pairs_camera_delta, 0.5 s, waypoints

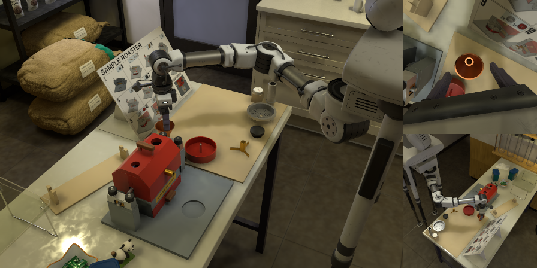R -130 -53 1424, 0 78 62, -21 -61 77, 88. Base. Camera 947, 0 -79 -62

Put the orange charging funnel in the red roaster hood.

position x=-2 y=+24 z=+16 rotation rx=+0.0 ry=+0.1 rz=+0.0 | base forward=+0 left=+0 turn_left=+0.0
